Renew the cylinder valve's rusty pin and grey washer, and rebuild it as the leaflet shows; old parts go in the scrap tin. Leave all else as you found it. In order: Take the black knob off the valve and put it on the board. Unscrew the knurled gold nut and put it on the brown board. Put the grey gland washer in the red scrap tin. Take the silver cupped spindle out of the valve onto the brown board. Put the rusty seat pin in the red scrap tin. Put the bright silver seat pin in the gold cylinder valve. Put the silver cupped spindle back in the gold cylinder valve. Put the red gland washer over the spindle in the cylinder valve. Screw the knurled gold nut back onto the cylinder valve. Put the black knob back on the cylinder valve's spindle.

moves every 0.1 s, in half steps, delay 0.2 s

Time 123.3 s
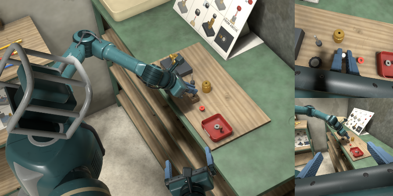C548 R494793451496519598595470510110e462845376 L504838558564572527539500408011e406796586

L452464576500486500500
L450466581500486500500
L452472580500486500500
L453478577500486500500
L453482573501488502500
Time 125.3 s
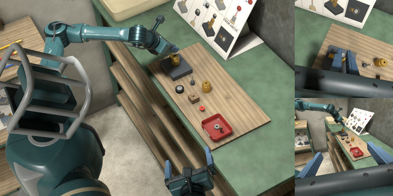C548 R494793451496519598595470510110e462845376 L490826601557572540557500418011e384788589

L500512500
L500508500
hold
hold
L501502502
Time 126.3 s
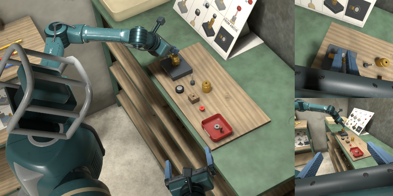C548 R494793451496519598595470510110e462845376 L490828600557572540557500418011e384789589

L502500499
L501500502
hold
hold
L500510500
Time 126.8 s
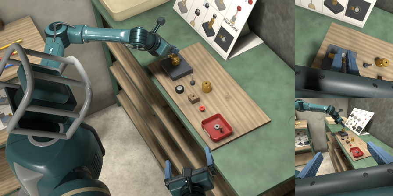C548 R494793451496519598595470510110e462845376 L490828600557572540557500418011e385789589

L500520500
L500522500
L500514500500500500514
L500508500500500500512
hold
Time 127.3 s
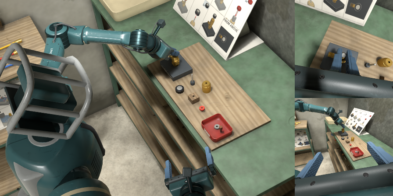C548 R494793451496519598595470510110e462845376 L490832600557572540557500418013e384789589

hold
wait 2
L492484492
L484472479500500500514
L484480448500504500500
L491504421500508500500
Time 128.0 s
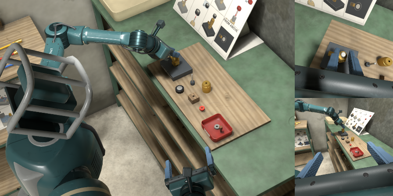C548 R494793451496519598595470510110e462845376 L488829599557572540557500418024e383789589

L506530410500510500500
L520546412500510500500
L532558425500510500500
L541560445500508500500e559520494
L540554472500506500500e545520493
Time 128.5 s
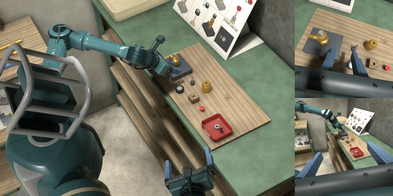C548 R494793451496519598595470510110e462845376 L491837578560572535551500414037e390793589

L532538493500506500500e526516495
L516522502e512508497
hold
hold
hold
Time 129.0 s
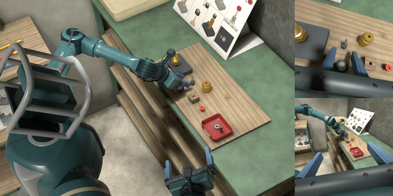C548 R494793451496519598595470510110e462845376 L498845575561572533547500412037e397796588

L514510507
L531520515
L536526517
L531522515
L518514512
